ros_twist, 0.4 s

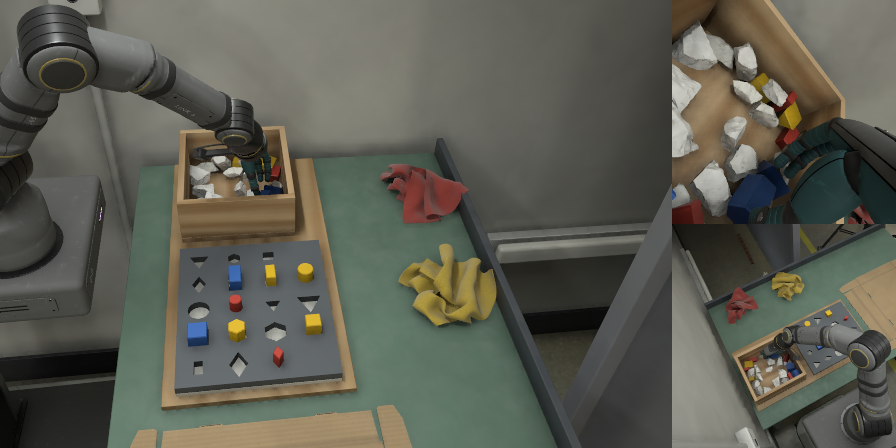R 473 153 83, 12 -14 -98, 29 95 -10, 39, tips 13 13 105, 18 65 105, 4 65 105. Base. Camera 421 -851 897, 15 72 -67, 99 -16 5

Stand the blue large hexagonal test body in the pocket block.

twist: {linear: {x: 0.004, y: -0.009, z: -0.042}, angular: {x: 0.00, y: 0.00, z: -0.01}}
gripper: {position: 0.039}
thumb: {thumb_x: 0.000, thumb_y: 0.000, thumb_z: 0.000}
index: {index_x: 0.000, index_y: 0.000, index_z: 0.000}
middle: {middle_x: 0.000, middle_y: 0.000, middle_z: 0.000}
cmd_vel: {linear: {x: 0.000, y: 0.000}, angular: {z: 0.000}}
